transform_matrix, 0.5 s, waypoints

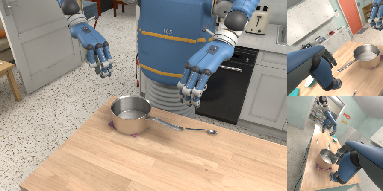R 631 -132 204, 12 19 -97, 44 87 23, 49, tips 26 37 198, 42 112 200, 11 113 199, -18 65 106. L 646 300 209, 16 -5 -99, -94 31 -17, 68, tips 27 -28 198, 37 -122 200, 7 -122 199, -22 -123 194. Camera 1427 462 737, -74 -36 -57, -43 90 1
right matrix: -0.888 0.444 0.121 0.631 0.460 0.867 0.194 -0.132 -0.019 0.228 -0.974 0.204; gripper: 0.049; thumb: 0.026 0.037 0.198; index: 0.042 0.112 0.200; middle: 0.011 0.113 0.199; ring: -0.018 0.065 0.106
left matrix: -0.311 -0.936 0.164 0.646 -0.950 0.307 -0.050 0.300 -0.003 -0.171 -0.985 0.209; gripper: 0.068; thumb: 0.027 -0.028 0.198; index: 0.037 -0.122 0.200; middle: 0.007 -0.122 0.199; ring: -0.022 -0.123 0.194

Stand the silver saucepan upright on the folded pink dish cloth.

right matrix: -0.767 0.619 0.166 0.598 0.641 0.742 0.194 -0.200 -0.003 0.256 -0.967 0.235; gripper: 0.050; thumb: 0.027 0.037 0.198; ring: -0.019 0.064 0.106
left matrix: -0.423 -0.875 0.236 0.598 -0.906 0.409 -0.109 0.360 -0.001 -0.260 -0.966 0.246; middle: 0.007 -0.121 0.200
